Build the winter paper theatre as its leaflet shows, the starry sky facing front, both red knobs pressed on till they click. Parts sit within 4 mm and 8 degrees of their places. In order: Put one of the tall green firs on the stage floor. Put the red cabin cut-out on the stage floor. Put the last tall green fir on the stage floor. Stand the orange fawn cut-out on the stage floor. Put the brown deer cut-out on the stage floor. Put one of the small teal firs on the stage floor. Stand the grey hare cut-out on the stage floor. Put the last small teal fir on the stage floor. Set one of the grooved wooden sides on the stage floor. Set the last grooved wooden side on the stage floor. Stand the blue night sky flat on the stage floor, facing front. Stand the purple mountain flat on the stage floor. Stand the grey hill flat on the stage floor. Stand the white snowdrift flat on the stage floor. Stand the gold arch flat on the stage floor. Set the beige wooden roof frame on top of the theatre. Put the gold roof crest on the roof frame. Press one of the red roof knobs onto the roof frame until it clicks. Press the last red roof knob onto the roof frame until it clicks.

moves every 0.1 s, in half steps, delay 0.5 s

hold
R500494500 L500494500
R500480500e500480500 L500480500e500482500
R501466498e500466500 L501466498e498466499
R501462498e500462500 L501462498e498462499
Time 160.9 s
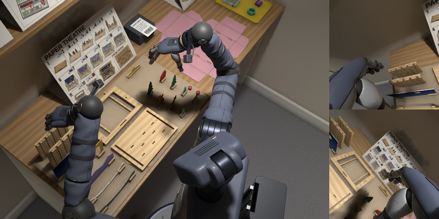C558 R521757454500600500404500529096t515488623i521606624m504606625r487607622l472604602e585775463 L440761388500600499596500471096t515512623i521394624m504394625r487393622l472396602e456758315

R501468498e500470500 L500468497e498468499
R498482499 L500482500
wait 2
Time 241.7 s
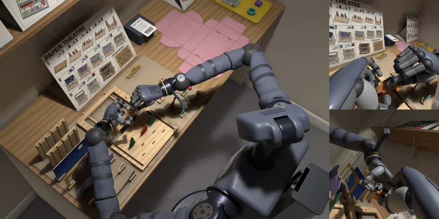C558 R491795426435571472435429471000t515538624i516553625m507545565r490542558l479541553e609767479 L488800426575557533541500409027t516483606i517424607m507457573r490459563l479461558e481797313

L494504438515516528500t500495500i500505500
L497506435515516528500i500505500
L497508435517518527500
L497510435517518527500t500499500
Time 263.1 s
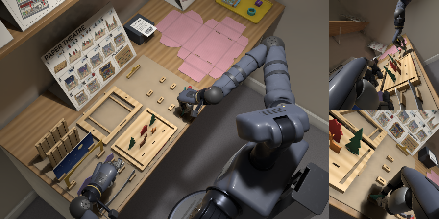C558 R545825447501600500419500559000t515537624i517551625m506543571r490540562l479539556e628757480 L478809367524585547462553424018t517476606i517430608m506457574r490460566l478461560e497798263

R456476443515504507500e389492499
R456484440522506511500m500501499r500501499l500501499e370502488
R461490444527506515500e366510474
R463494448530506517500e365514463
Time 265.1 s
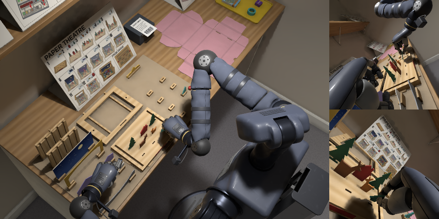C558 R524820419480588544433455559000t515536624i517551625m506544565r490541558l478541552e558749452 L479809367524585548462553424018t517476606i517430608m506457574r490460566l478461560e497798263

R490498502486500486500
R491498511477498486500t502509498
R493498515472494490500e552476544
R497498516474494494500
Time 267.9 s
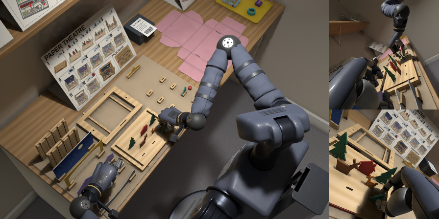C558 R523824424490599507426488566006t515531624i515560626m506544569r490540561l478540555e581748471 L479809367524585548462553424018t517476606i517430608m506457574r490460566l478461560e497798263

R544478550493494502500t500499500i500501499l500501501e601478538
R557490566492492504500e634494542
R563500571492492506500e652508533
R565506572492494506500
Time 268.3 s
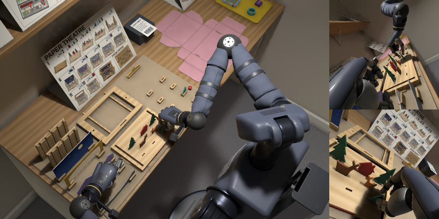C558 R523821424490599507425488565004t515533624i516561626m506543574r490540565l479538558e581747471 L479809367524585548462553424018t517476606i517430608m506457574r490460566l478461560e497798263

R563508571492494504500e671540501
R560510571495494503500e666548485
R564512574496496502500e652540468
R564512574e634532458
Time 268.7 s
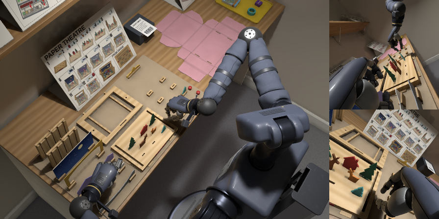C558 R533817435487599501422489562005t515532624i516561625m506543574r490540566l479539559e601743478 L479809367524585548462553424018t517476606i517430608m506457574r490460566l478461560e497798263

R562514570e611526452
R553512562
R543510551
R525506529
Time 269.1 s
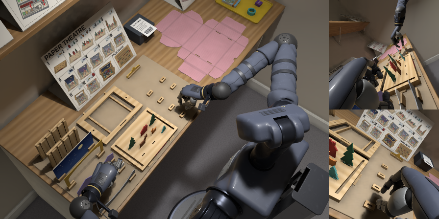C558 R547819451484599495420490559006t515532624i516561625m506543574r490540566l479539559e637750479 L479809367524585548462553424018t517476606i517430608m506457574r490460566l478461560e497798263

R508502509
hold
hold
R500516500
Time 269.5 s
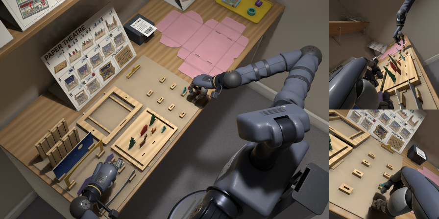C558 R559822465484599495420490559006t515532624i516561625m506543574r490540566l479539559e662756469 L479809367524585548462553424018t517476606i517430608m506457574r490460566l478461560e497798263

R500532500
R498538499
R498534499
R500520500
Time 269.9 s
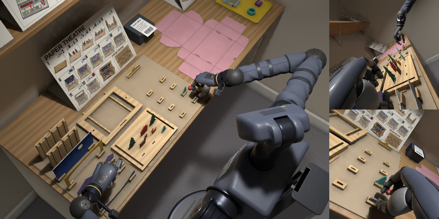C558 R561822468484599495420490559006t515532624i516561625m506543574r490540566l479539559e667757466 L479809367524585548462553424018t517476606i517430608m506457574r490460566l478461560e497798263

hold
hold
R500500500t500504500i500498501
Rt500505500
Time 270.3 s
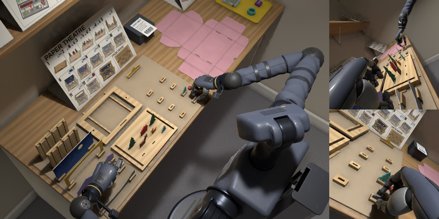C558 R561829468484599495420490559006t515532624i516561625m506543574r490540566l479539559e664757468 L479809367524585547462553424018t517476606i517430608m506457574r490460566l478461560e497798263

Ri500496500
Rt500504500i500494500
Rt500504500i501494500
Rt500504500i501494500
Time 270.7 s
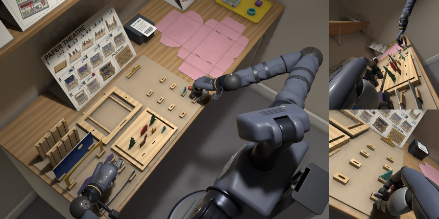C558 R561830468484599495420490559006t515532624i516561625m506543574r490540566l479539559e663757468 L479809367524585548462553424018t517476606i517430608m506457574r490460566l478461560e497798263

Ri501497500
R500492500t500504499i500494498m500500499
R500486500t501507497i501491496m500500497r500500497l500500497
R500482500i501492497
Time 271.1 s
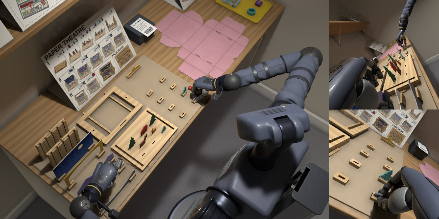C558 R561831468484599495420490559000t515538624i516556626m506543574r490540566l479539559e663757468 L479809367524585548462553424018t517476606i517430608m506457574r490460566l478461560e497798263

R496480499t501509497i502491497m500500497r500500497
R475470495m500500497r500500497l501501498
R451458487m500500497l501501498
R433448471i501491497m500500497r500500497l500501498
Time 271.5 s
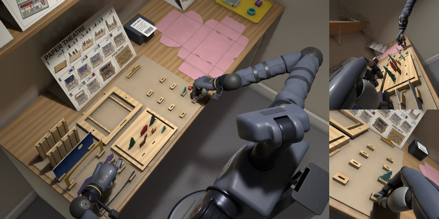C558 R561829468484599495420490559000t515538625i516554626m506543574r490540566l479539559e664757468 L479809367524585548462553424018t517476606i517430608m506457574r490460566l478461560e497798263

R428446453502500501500
R429446438503500503500m500500497r500501498l500501498
R431450432507502504500
R434456427512504505500e372468526
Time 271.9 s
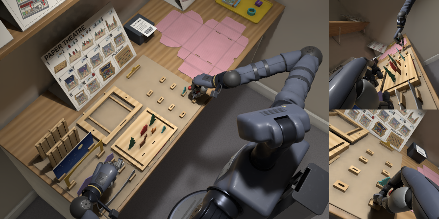C558 R557824467484599495420490559000t515539624i517553626m507543569r490540561l479540555e663757469 L479809367524585548462553424018t517476606i517430608m506457574r490460566l478461560e497798263

R433460424515504507500m500501499r499501499e356466513
R434464419518504510500e347472500
R438472415518504510500e339480483
R439482410519506508500e328488463
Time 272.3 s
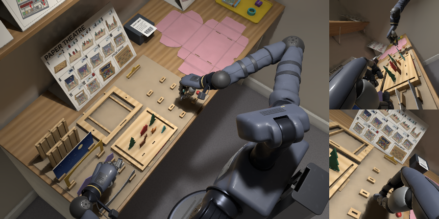C558 R542812456483598497420488559000t515539624i517553626m507544566r490541559l479541553e645752477 L479809367524585547462553424018t517476606i517430608m506457574r490460566l478461560e497798263

R441494409519506508500e330498447
R447516407519504508500e339514428
R458538410519506508500e353534417
R476564425518506510500e382556417
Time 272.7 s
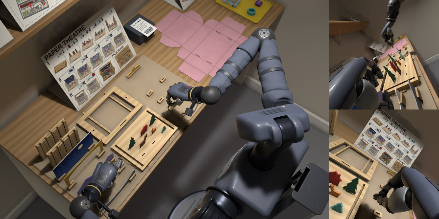C558 R527803439477597509423476559000t515539624i517553626m507544565r490542558l479541553e614745480 L479809367524585547462553424018t517476606i517430608m506457574r490460566l478461560e497798263

R492582441518504510500e411570423 Le499500502
R502582463515502507500e442566441
R507568482509502505500e468550460
R505538494e487526481
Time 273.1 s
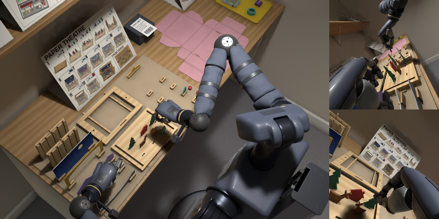C558 R515804419472593524428463558000t515539624i517553626m507544565r490542558l479541553e577745468 L478809367524585547462553424018t517476606i517430608m506457574r490460566l478461560e497798263

R504512498502500501500e497510495
Rt503509498r500501499e500504497
hold
R500500500
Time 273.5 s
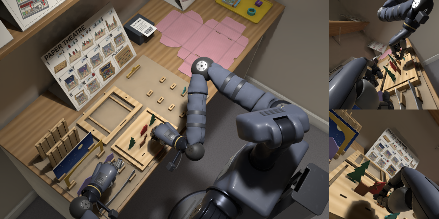C558 R513821409467587536432452555000t515539624i517553626m507544565r490542558l479541553e557759452 L478809367524585547462553424018t517476606i517430608m506457574r490460566l478461560e497798263

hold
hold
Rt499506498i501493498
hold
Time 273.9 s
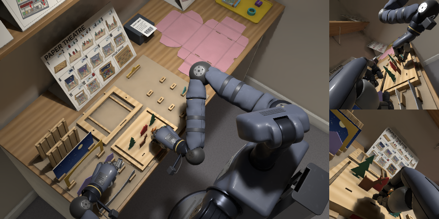C558 R513824408466586537433450555000t515539625i517553626m507544565r490542557l479541552e555762449 L479809367524585548462553424018t517476606i517430608m506457574r490460566l478461560e497798263

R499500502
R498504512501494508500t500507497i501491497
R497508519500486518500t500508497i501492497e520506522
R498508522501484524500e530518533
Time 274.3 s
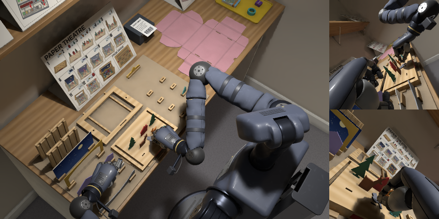C558 R513824408466587537433450555000t517541624i517551625m507544565r490542557l479541552e555762449 L479809367524585548462553424018t517476606i517430608m506457574r490460566l478461560e497798263

R499510520501486521500t500507499i501496499r500500501e534528534
R497516513500490513500t499506499i500498500m500499503r500499503l500499502e526528522
R495518506t500506499i499500500m500499505r500499504l500498504e516528508
R497516503t500510497i501493498r500499504e512524505
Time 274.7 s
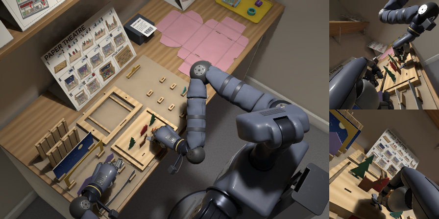C558 R513824410461585536433447553000t516540624i517550625m507544565r490542557l479541552e556762450 L478809367524585548462553424018t517476606i517430608m506457574r490460566l478461560e497798263

R500510500t500510497i501491497m500501500r500500501l501500500e509520502
R504506498t500507498i501491497r500501498e510520503
R508506496497500495500m500500498l500501498e512518505
R511504493490502484500
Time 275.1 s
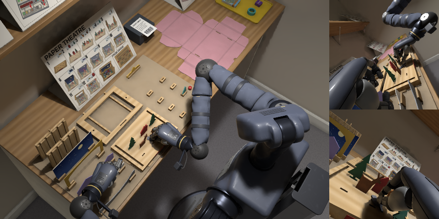C558 R512827413448579532436439547000t515540625i517551626m507544566r490542559l478541554e562767456 L479809367524585547462553424018t517476606i517430608m506457574r490460566l478461560e497798263

R512502492485502474500i502491497
R508504494486502473500
R505504497488500477500l501500500
R505506497488500480500i501491497m500500501
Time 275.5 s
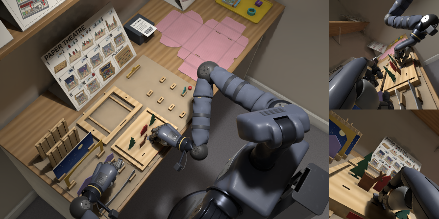C558 R512828413448579532436439547000t515544624i516553626m507544568r490542560l479540555e565772457 L479809367524585548462553424018t517476606i517430608m506457574r490460566l478461560e497798263

R505506497487502478500e506488508
R505506497485502474500r500500501
R503504497485498472500t501504499i501495499r500499501l500499501
R504502495495486475500t501501500i500499500m500500503r500499503l500499503
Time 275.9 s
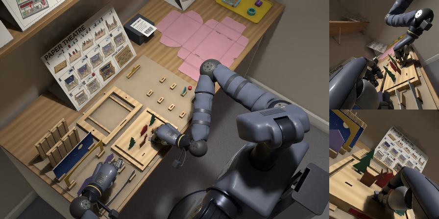C558 R514828411462589525428455553000t515544624i517553626m507544567r490542560l478541554e567771460 L479809367524585548462553424018t517476606i517430608m506457574r490460566l478461560e497798263

R504502495504476483500t501504499i501495499m500500504r500499503l500499503
R502502494509470489500t501506498i501492498m500500502r500500502l500500501e503472505
R502502491512468492500m500500499r500500499
R502504491512468495500l501500499
